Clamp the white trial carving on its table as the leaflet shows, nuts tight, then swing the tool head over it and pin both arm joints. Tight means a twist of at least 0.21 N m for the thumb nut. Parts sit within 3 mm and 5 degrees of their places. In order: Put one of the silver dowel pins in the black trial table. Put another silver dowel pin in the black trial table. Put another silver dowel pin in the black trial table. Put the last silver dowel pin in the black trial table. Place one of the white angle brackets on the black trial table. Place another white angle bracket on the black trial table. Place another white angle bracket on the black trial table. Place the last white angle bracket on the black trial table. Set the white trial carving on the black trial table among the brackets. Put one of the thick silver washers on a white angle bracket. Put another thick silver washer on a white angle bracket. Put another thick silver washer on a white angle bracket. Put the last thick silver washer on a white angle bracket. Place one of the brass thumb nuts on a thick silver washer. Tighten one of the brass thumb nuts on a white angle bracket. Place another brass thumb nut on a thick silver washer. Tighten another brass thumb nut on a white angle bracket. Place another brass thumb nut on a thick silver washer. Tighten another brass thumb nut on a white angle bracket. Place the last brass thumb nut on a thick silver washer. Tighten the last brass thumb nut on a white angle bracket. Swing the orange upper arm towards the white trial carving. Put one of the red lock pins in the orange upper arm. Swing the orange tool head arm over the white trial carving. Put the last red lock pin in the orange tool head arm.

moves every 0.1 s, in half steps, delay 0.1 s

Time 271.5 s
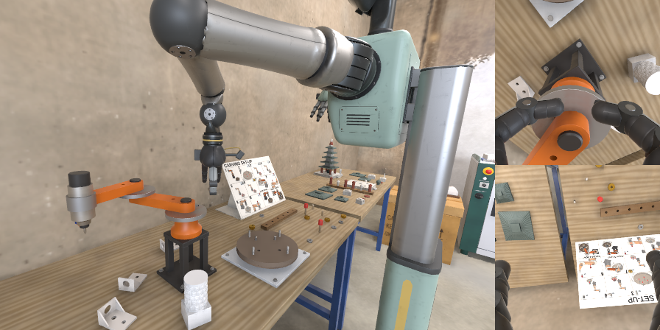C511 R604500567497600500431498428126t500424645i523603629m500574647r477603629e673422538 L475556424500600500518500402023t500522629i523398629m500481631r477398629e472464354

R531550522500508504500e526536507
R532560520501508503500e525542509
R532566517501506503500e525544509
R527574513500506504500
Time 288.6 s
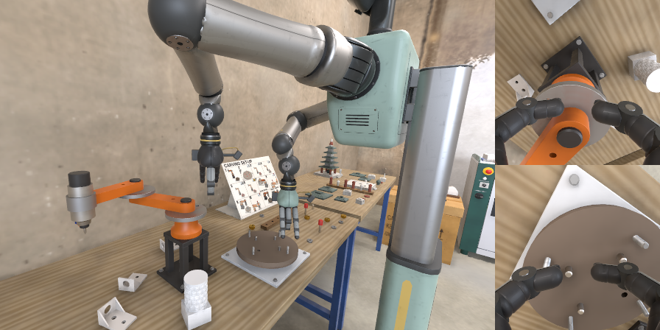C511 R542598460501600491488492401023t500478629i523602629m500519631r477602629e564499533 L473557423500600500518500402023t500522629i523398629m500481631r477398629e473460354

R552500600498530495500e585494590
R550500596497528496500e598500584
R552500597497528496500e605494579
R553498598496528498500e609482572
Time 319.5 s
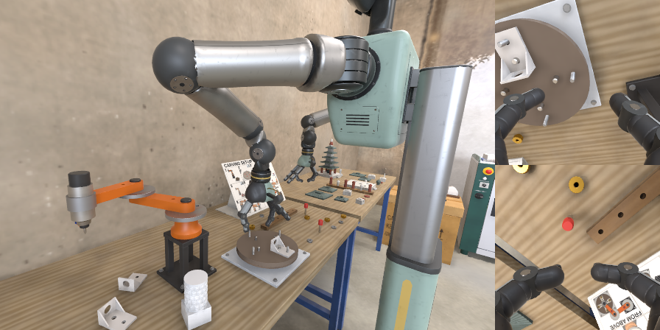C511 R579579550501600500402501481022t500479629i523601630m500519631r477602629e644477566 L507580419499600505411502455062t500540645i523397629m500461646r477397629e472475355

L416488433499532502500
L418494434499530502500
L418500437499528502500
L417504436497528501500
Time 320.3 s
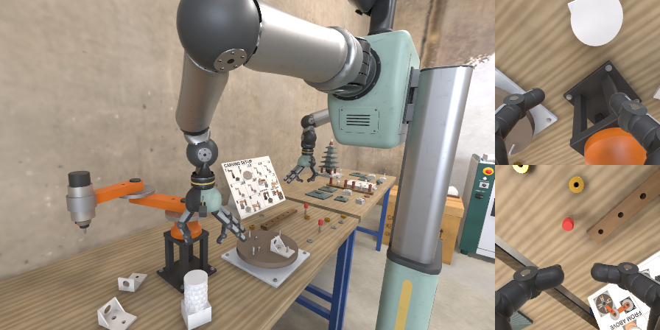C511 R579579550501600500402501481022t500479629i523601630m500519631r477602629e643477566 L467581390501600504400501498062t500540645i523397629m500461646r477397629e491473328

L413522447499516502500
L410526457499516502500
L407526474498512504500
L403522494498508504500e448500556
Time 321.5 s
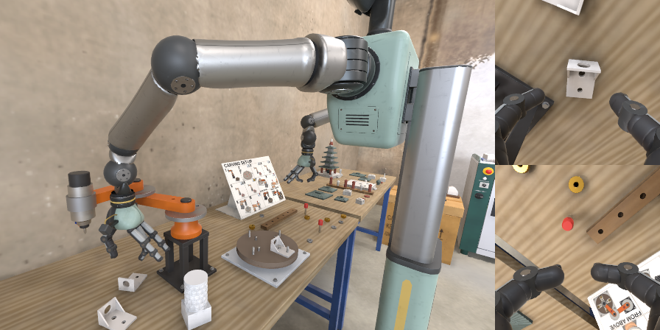C511 R579579550501600500402501481022t500479629i523601630m500519631r477602629e644477566 L419599402500600500401500510062t500540645i523397629m500461646r477397629e467481370

L501550503
L501536498
L501520498
hold
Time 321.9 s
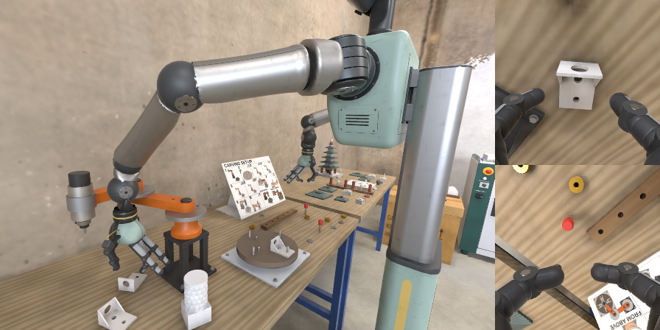C511 R579579550501600500402501481022t500479629i523601630m500519631r477602629e644477566 L418610403500600500401500512062t500540645i523397629m500461646r477397629e467487375

hold
L503498499
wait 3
L502498501
hold
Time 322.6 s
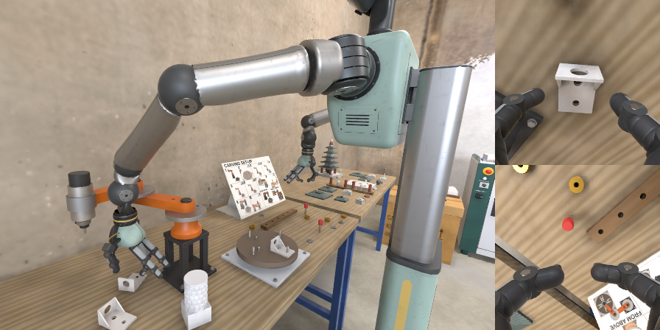C511 R579579550501600500402501481022t500479629i523601630m500519631r477602629e644477566 L418610403500600500401500512062t500540645i523397629m500461646r477397629e467487375

hold
hold
L504510497
L504522497499502502500
L502530496
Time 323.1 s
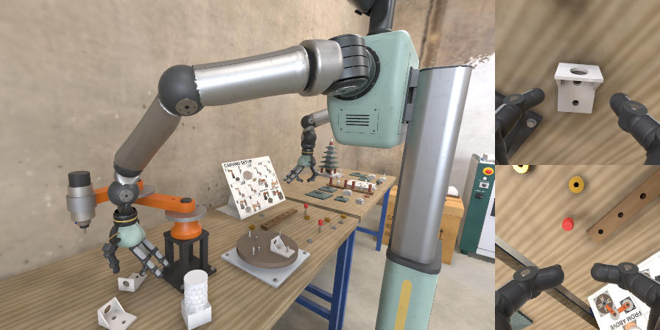C511 R579579550501600500402501481022t500479629i523601630m500519631r477602629e644477566 L419612403500600500401500512062t500540645i523397629m500461646r477397629e468489376

L500530496
L501528498500500500500
L501518498
L503508499
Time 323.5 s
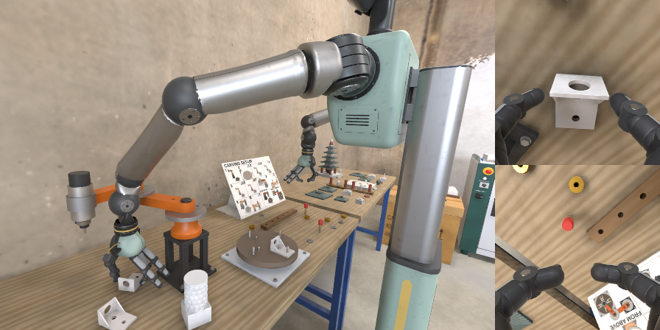C511 R579579550501600500402501481022t500479629i523601630m500519631r477602629e644477566 L418618403500600500401500513062t500540645i523397629m500461646r477397629e468494379

hold
L503498499
hold
Lt500498500m500502500
Lt500495500m500505500
Lt500491500m500509500
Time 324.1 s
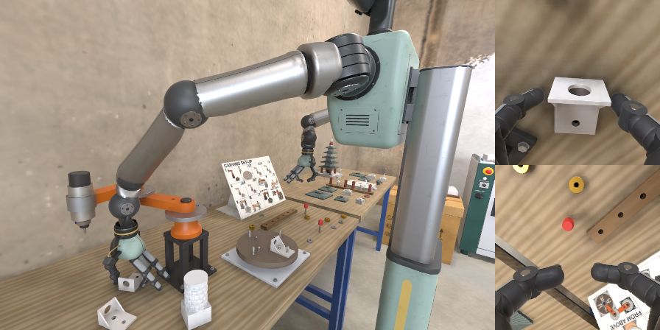C511 R579579550501600500402501481022t500479629i523601630m500519631r477602629e644477566 L418619403499600500401499513059t500539645i523397629m500462646r477397629e468494379

Lt500489500m500511500
Lt500498500m500503500
Lt500489498i500503502m500516497r500504503
Lt500480494i500505504m500529490r500506505
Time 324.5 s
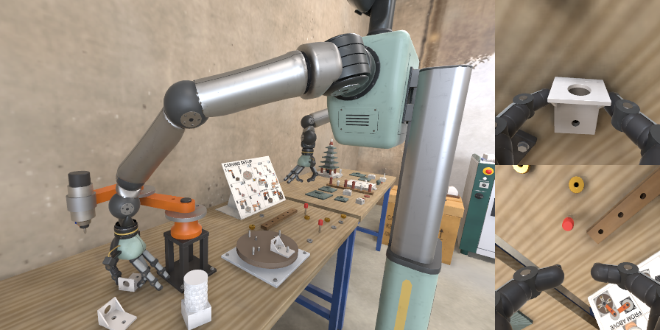C511 R579579550501600500402501481022t500479629i523601630m500519631r477602629e644477566 L418619403499600500401499513045t500533645i523398630m500470646r477398630e468494379

Lt500473491i500506505m500538484r500506505
Li500506505r500506505
Lt500472490i500506505m500538483r500506505
Lt500473491i500507505r500507505
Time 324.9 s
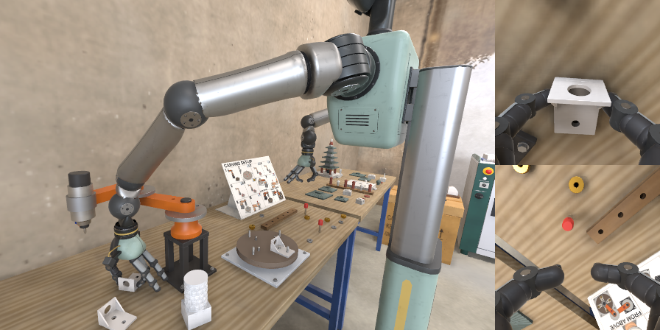C511 R579579550501600500402501481022t500479629i523601630m500519631r477602629e644477566 L418619403499600500401499513041t500531644i523406636m500472646r477406636e468494379

Li500507504r500507504
Li500507504r500507504
L503494499i500507504m500538484r500507504
L503482499i500507504r500507504
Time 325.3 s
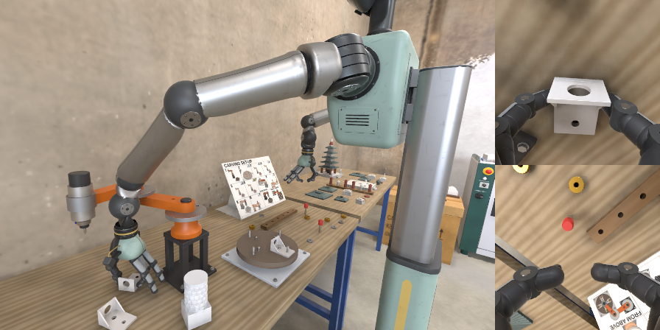C511 R579579550501600500402501481022t500479629i523601630m500519631r477602629e644477566 L418619403499600500401499513041t500531644i523413640m500472646r477413641e468494379

L501466498t500474491i500507504r500507504
L503442499500498500500
L504418500i500505502r500504502
L506402497500498500500
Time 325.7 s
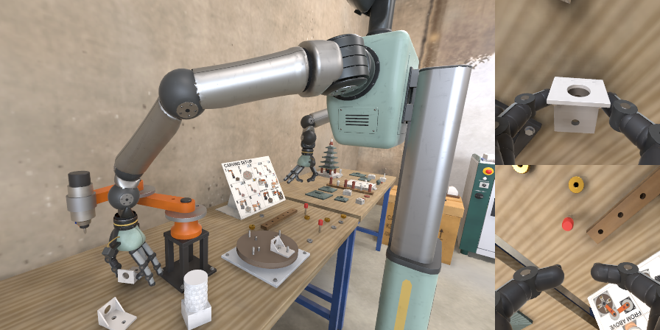C511 R579579550501600500402501481022t500479629i523601630m500519631r477602629e644477566 L418605402499600499401499512041t500530644i523421645m500472646r477421645e468486373

L507394495501496498500
L507392495501496498500
L507394495499496497500e506450469
L508394490498494499500e508452468
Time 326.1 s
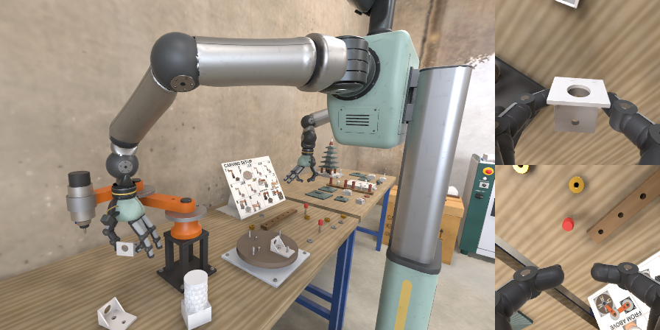C511 R579579550501600500402501481022t500479629i523601630m500519631r477602629e644477566 L420582401500600500400500508041t500530644i523422645m500472646r477421645e469473362

L511394488498494499500e512458466
L514396483499494497500e515464469
L515396481499492497500
L521396479499490497500
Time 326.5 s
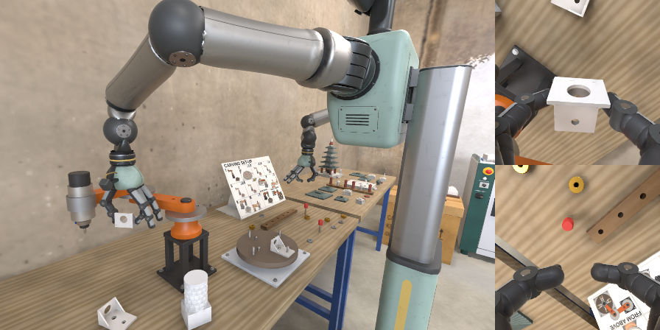C511 R579579550501600500402501481022t500479629i523601630m500519631r477602629e644477566 L422560397500600499400501503041t500530644i523422645m500472646r477421645e473465353

L528402479500490496500
L533420482500488496500e516476475
L539438487498486495500e515464481
L543448492500486496500e518452485
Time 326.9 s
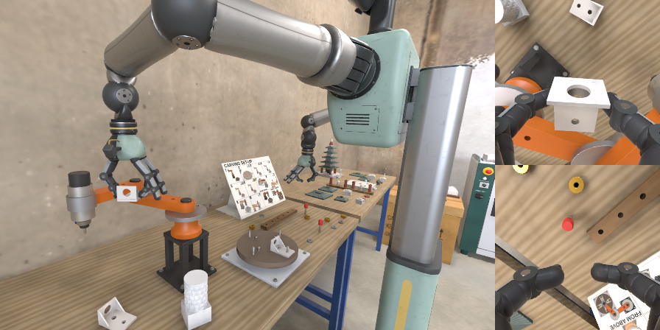C511 R579579550501600500402501481022t500479629i523601630m500519631r477602629e643477566 L428546394503600499400503495041t500530644i523422645m500472646r477421645e477460345

L561462502500480496500e522462476
L585474512503472495500e525484468
L593496531505470496500e520502472
L588516544506470497500e511526481
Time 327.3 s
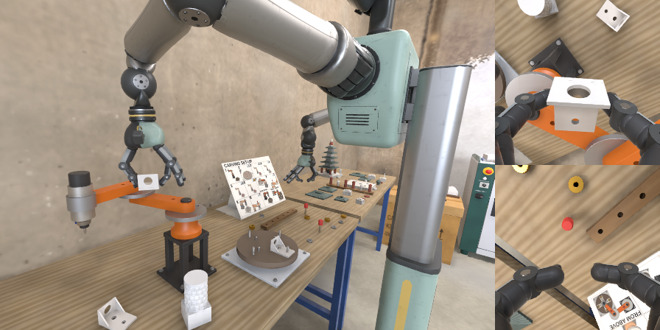C511 R579579550501600500402501481022t500479629i523601630m500519631r477602629e644477566 L444542397506600502403506477041t500530644i523422645m500472646r477421645e483457338

L582526554505472498500e500528496
L580534558505474498500e495518504
L578536561505476498500e490512510
L577534563504476500500e483506518
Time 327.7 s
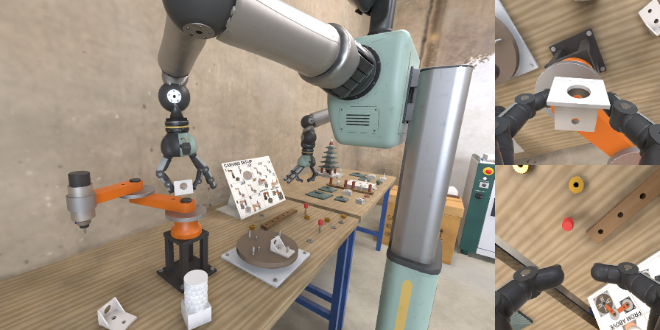C511 R579579550501600500402501481022t500479629i523601630m500519631r477602629e643477566 L463550411505600507411508456041t500530644i523422645m500472646r477421645e482461338

L576534565506476501500e478500531
L577534568505478503500e469494547
L577532568504480502500e463500559
L575530567504480502500
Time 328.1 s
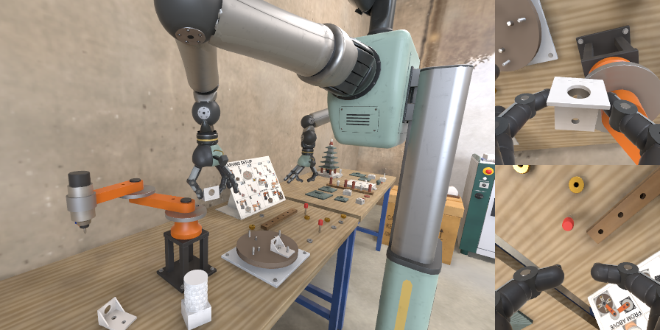C511 R580579550501600500402501481022t500479629i523601630m500519631r477602629e643477566 L478557423503600509418507444041t500530644i523422645m500472646r477421645e476461347

L577526568504480502500
L576522569503482504500
L579520569501484503500
L579516569498486504500e468494645
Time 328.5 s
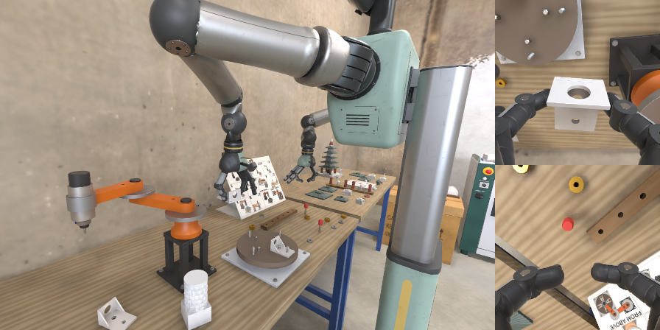C511 R579579550501600500402501481022t500479629i523601630m500519631r477602629e644477566 L494563439499600510426506433041t500530644i523422645m500472646r477421645e467461370

L576524565496488503500e481498659
L574538561495488502500
L562558545495490502500
L548578529496492503500
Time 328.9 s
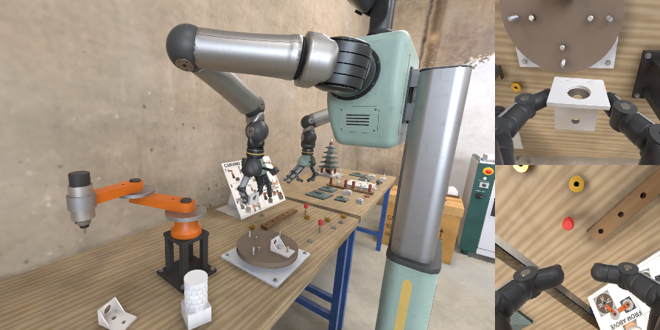C511 R580579550501600500402501481022t500479629i523601630m500519631r477602629e644477566 L509572452496600505432501427041t500530644i523422645m500472646r477421645e465464403

L529588514499492502500
L516588504500494500500e511568534
L504576500500496500500e509556516
L502562501e507544508
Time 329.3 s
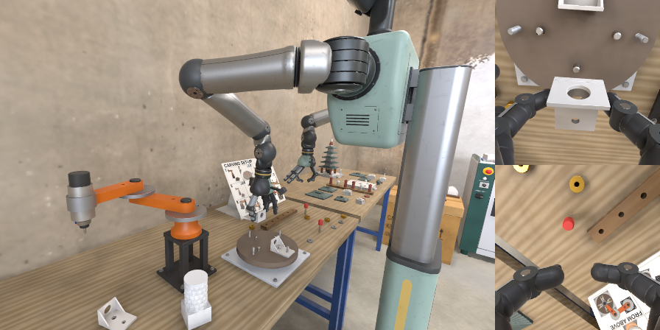C511 R580579550501600500402501481022t500479629i523601630m500519631r477602629e644477566 L514590454495600503436499423041t500530644i523422645m500472646r477421645e468479413

L500546500502498501500e505532503
L500530500e504520502
L501514498
hold
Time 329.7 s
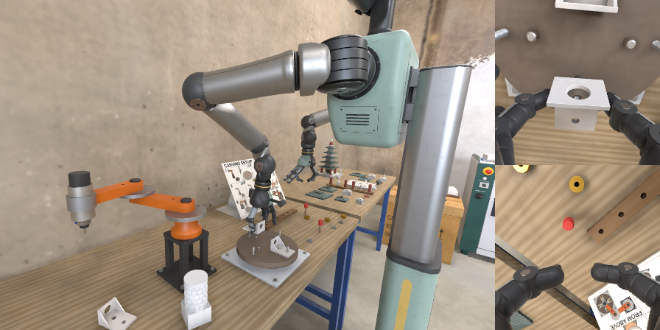C511 R580579550501600500402501481022t500479629i523601630m500519631r477602629e644477566 L514598455495600504436500423041t500530644i523422645m500472646r477421645e469484414

hold
hold
hold
L499498497
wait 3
L500502496502500501500
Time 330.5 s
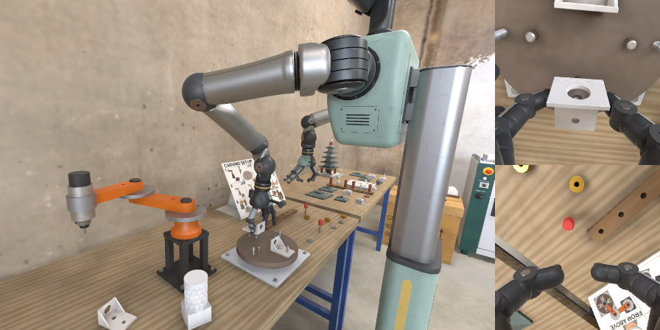C511 R580579550501600500402501481022t500479629i523601630m500519631r477602629e644477566 L513598455495600504436500423041t500530644i523422645m500472646r477421645e469484414

L500506496505502503500
L500508496505502503500
L501508498
L501508498502500501500
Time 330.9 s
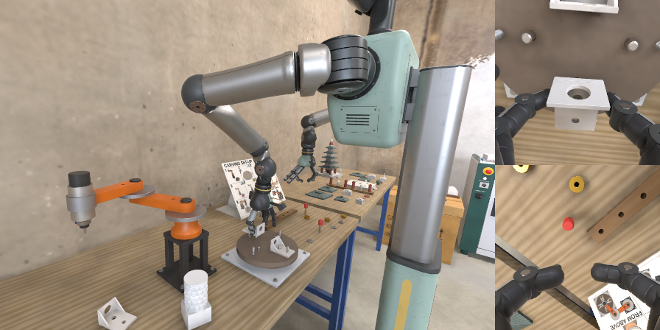C511 R580579550501600500402501481022t500479629i523601630m500519631r477602629e644477566 L513600454494600506436501423041t500530644i523422645m500472646r477421645e468485413

L501508498e504518493
L501508498e502522488
L502508496e504522489
L502508496
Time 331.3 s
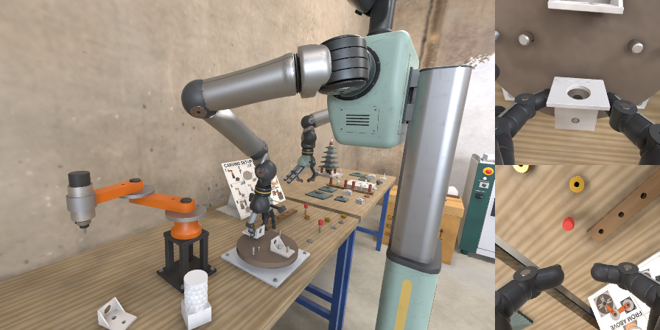C511 R580579550501600500402501481022t500479629i523601630m500519631r477602629e644477566 L513603454493600506436501423041t500530644i523422645m500472646r477421645e469490410

L501508498
L501508498
L501508498
L501508498
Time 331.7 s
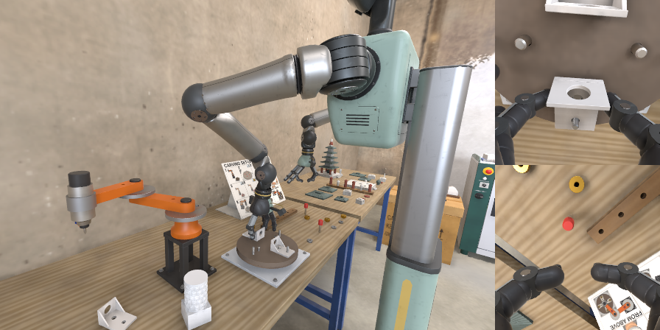C511 R580579550501600500402501481022t500479629i523601630m500519631r477602629e644477566 L514605454493600507436501423041t500530644i523422645m500472646r477421645e469491410

L501508498
L501508498
L501506498
hold
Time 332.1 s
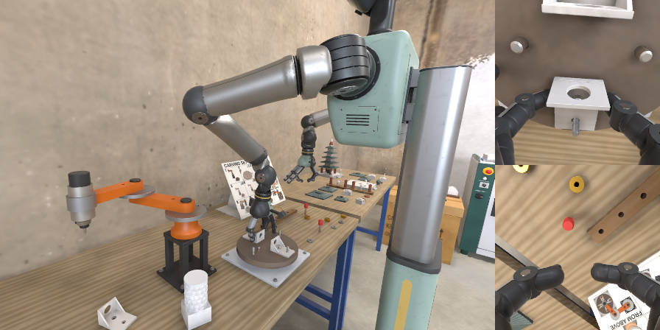C511 R580579550501600500402501481022t500479629i523601630m500519631r477602629e644477566 L513607454493600507436501423041t500530644i523422645m500472646r477421645e470493410

hold
L501500498t500478493m500533487r500501500
Lt500491498m500515496
Lt500501500m500500501r500499500
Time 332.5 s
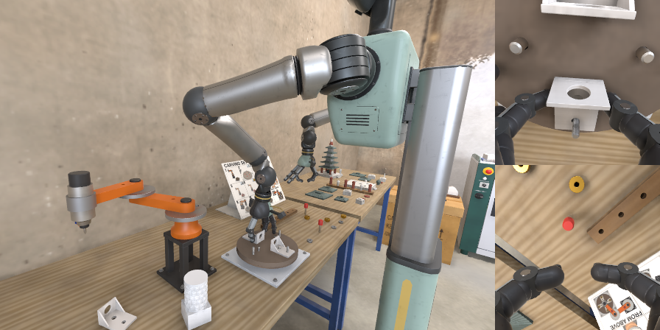C511 R580579550501600500402501481022t500479629i523601630m500519631r477602629e644477566 L514607455493600507436501423044t500532644i523422645m500470647r477421645e470493410

Lm500499500r500499500
hold
Lt500501500m500500499
Lt500502500m500499500
Lt500506500i500494497m500494500r500495497
Lt500509500i500487493m500490500r500487493
L500498496t500507500i500486492m500492500r500486492
Lt500504500i500486492m500496500r500487491
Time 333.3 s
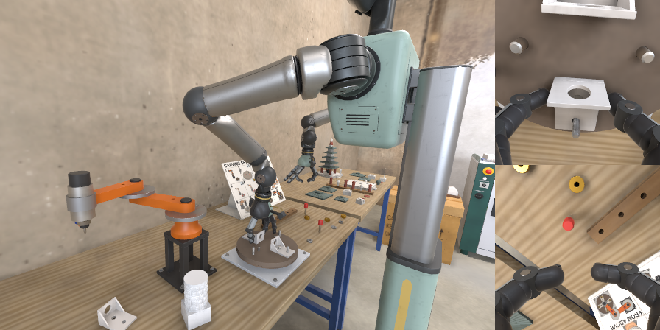C511 R580579550501600500402501481022t500479629i523601630m500519631r477602629e644477566 L514607455493600507436501423058t500538645i523415641m500463646r477413641e470493410

Li500489492r500493494
L501498498i500490493r500494495
L501486498i500493494
L503470499
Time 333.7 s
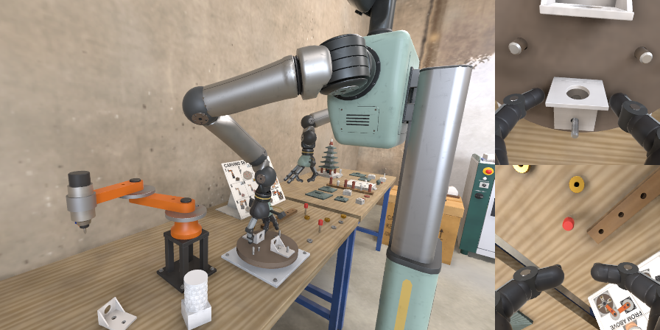C511 R580579550501600500402501481022t500479629i523601630m500519631r477602629e644477566 L514607454493600507436501423062t500540644i523401632m500461646r477407637e469492410

L498448492
L487428482i500497497
L474418465e480438453
L463420447502500501500e482432426
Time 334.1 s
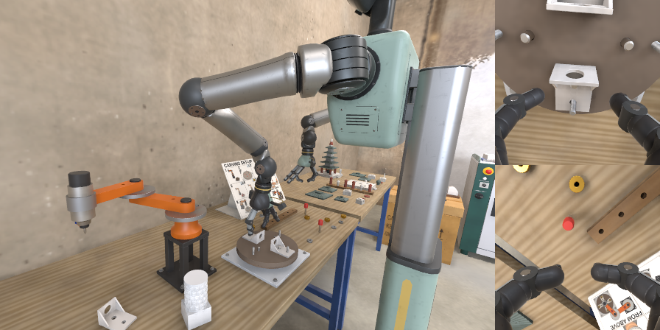C511 R580579550501600500402501481022t500479629i523601630m500519631r477602629e644477566 L512594452493600507436501424062t500540644i523400632m500461646r477406636e466483404

L453432433
L444444423503502499500r500495496
L438458418
L435464416503504499500e536488335
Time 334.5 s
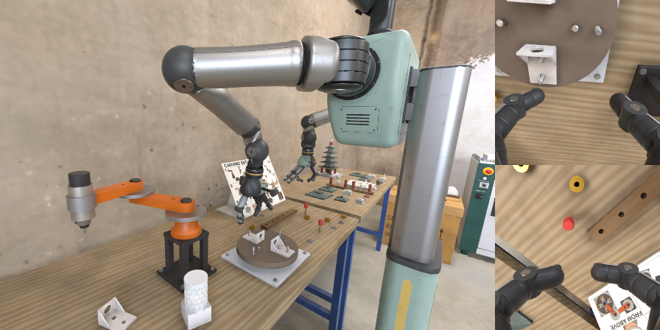C511 R580579550501600500402501481022t500479629i523601630m500519631r477602629e644477566 L499579436493599509435503424062t500540644i523400631m500461646r477405635e466472376

L433470415504506500500r500496497
L434474413504506500500r500496497
L433476415504506500500r500496497
L432476417507506499500r500496496
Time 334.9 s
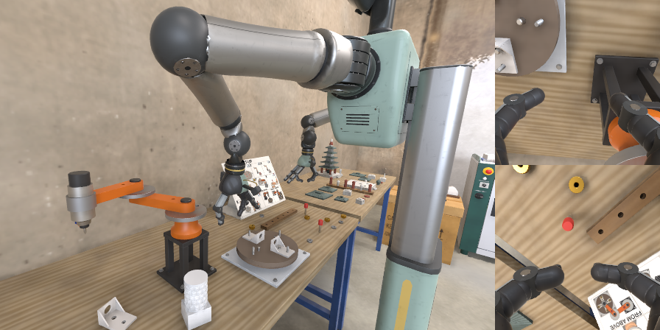C511 R580579550501600500402501481022t500479629i523601630m500519631r477602629e644477566 L484573417494599513431506427062t500540644i523400631m500461646r477401632e480471341

L431476418509506500500
L434476418509506500500
L433476419509506500500e579516436
L429474422511504501500
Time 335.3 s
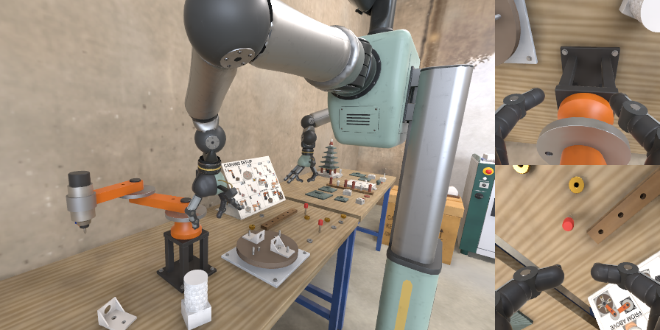C511 R580579550501600500402501481022t500479629i523601630m500519631r477602629e643477566 L471569402496598520429511431062t500540644i523400631m500461646r477398630e499474321

L424476431508496502500
L419480435504490505500
L414488445499482506500
L411496453494476506500
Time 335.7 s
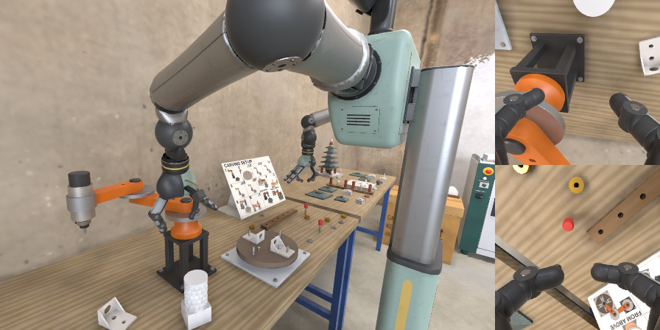C511 R579579550501600500402501481022t500479629i523601630m500519631r477602629e643477566 L451564386492597524433513427062t500540644i523400631m500461646r477398629e505474317

L410514460492470507500
L412532465490468506500
L422554468488470505500
L432572474489472503500
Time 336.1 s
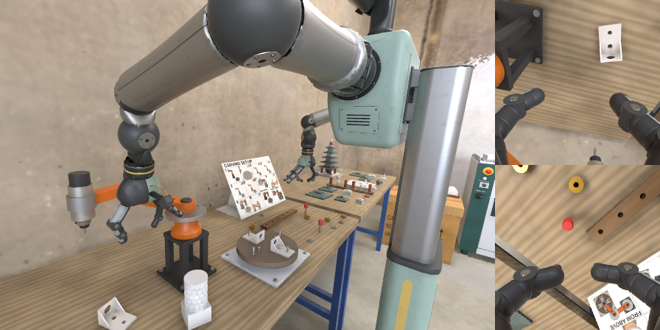C511 R579579550501600500402501481022t500479629i523601630m500519631r477602629e643477566 L433569379485597517448507415062t500540644i523400631m500461646r477398629e496473324

L449590481491478504500
L463598489494484503500
L479600493496488503500
L491596495498492504500
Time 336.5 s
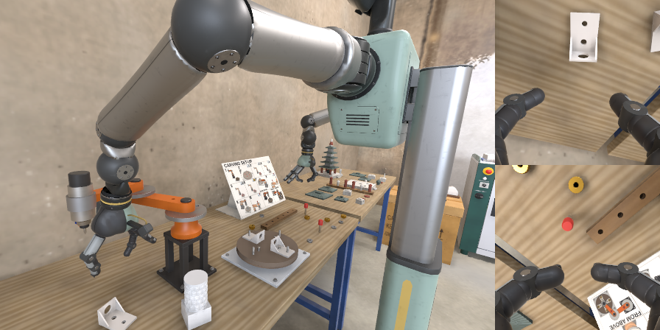C511 R579579550501600500402501481022t500479629i523601630m500519631r477602629e644477566 L421592375482598508462501407062t500540644i523400631m500461646r477398629e484475336

L499584497
L503568499
L506550501
L506534501
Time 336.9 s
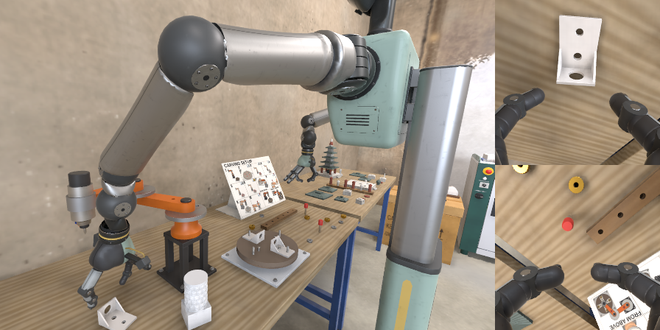C511 R579579550501600500402501481022t500479629i523601630m500519631r477602629e644477566 L421607375481598507464500407062t500540644i523400631m500461646r477398629e479480343

L504516500
hold
L503498499
hold
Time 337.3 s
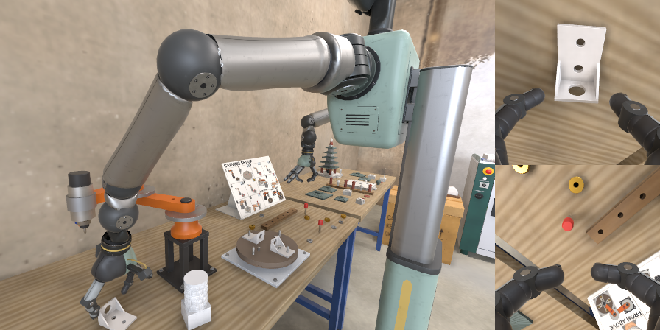C511 R579579550501600500402501481022t500479629i523601630m500519631r477602629e644477566 L421610375481598507464500407062t500540644i523400631m500461646r477398629e478481345

hold
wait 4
L504508502500498500500
L504522502
L504532502498500499500
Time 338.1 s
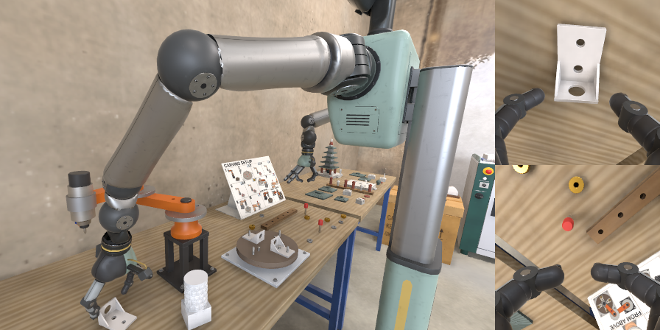C511 R579579550501600500402501481022t500479629i523601630m500519631r477602629e644477566 L421612375481598507464500407062t500540644i523400631m500461646r477398629e478483346

L503534504
L504528502
L502518501
L503508499
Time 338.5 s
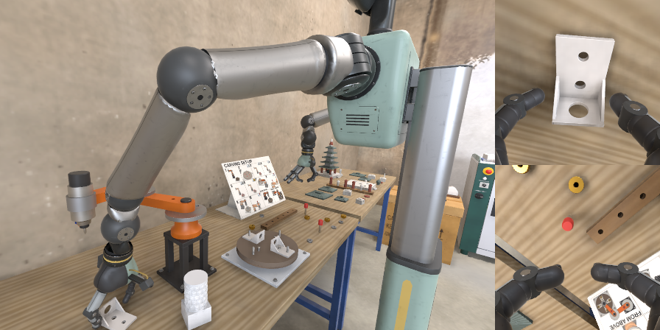C511 R579579550501600500402501481022t500479629i523601630m500519631r477602629e644477566 L421619375481598506464499407062t500540644i523400631m500461646r477398629e476487350

hold
hold
hold
Lt500497500i500498498m500503500
Lt500493500m500507500
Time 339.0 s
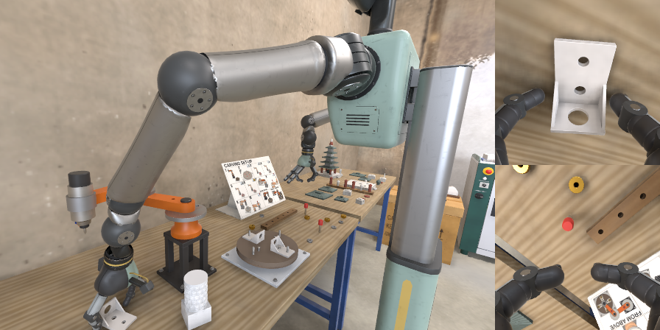C511 R579579550501600500402501481022t500479629i523601630m500519631r477602629e644477566 L421620375481598507464499407060t500540645i523400631m500462646r477398629e476487350

Lt500490500m500510500
Lt500488500m500512500
Lt500497500m500505500r500500501
Lt500490498i500500499m500515496r500503503
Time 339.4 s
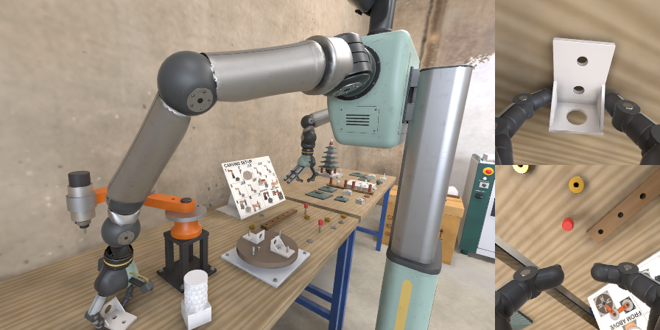C511 R579579550501600500402501481022t500479629i523601630m500519631r477602629e644477566 L421619375481598507464499407045t500533645i523400632m500470647r477398629e476487350

Lt500481494i500502502m500529489r500506505
Lt500475491i500505504m500537484r500506505
Li500505504m500535485r500506505
Lt500473491i500506504m500538484r500506505
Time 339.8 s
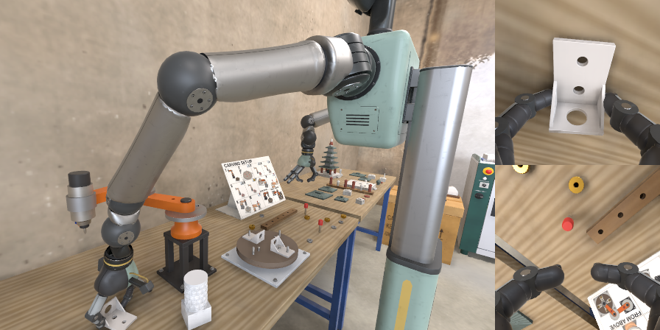C511 R579579550501600500402501481022t500479629i523601630m500519631r477602629e644477566 L421620375481598507464499407042t500531644i523405636m500472646r477403634e476487350

Li500505504r500507505
Li500504503r500507505
Li500505503r500506504
L502490501i500503502r500506504
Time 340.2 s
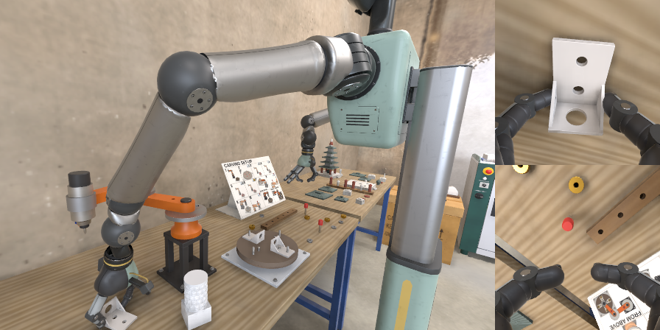C511 R579579550501600500402501481022t500479629i523601630m500519631r477602629e644477566 L421620375481598507464499407041t500530644i523412641m500471646r477412640e476487350

L503476499
L503454499500502500500i500502501
L504430500500506500500i500501501r500501500
L510410499502508501500
